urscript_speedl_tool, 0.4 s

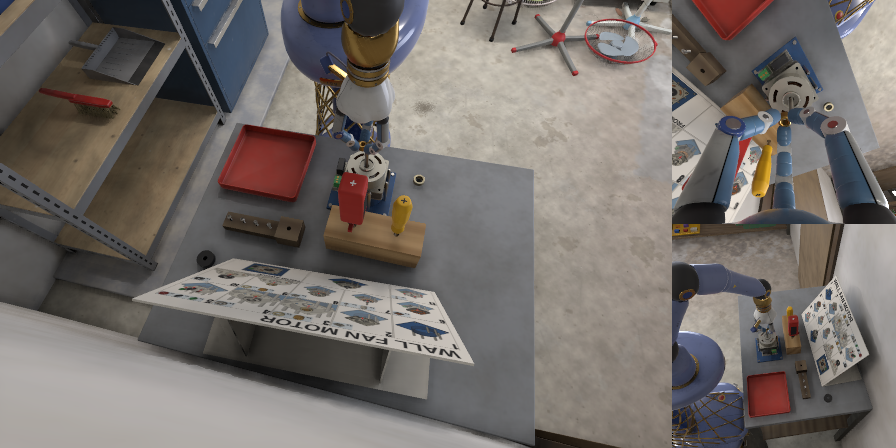R 24 505 405, -3 100 -2, 98 3 22, 12, tips 0 -13 147, 12 7 147, -12 7 147. Base. Camera 688, -4 90 43, 100 5 0

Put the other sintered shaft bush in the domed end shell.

speedl(in_tool([0.001, 0.018, 0.005, 0.00, 0.00, 0.00]), a=5)
rq_move(255)
set_thumb([0.000, 0.000, 0.000])
set_index([0.000, 0.000, 0.000])
set_middle([0.000, 0.000, 0.000])
set_base([0.000, 0.000, 0.000])
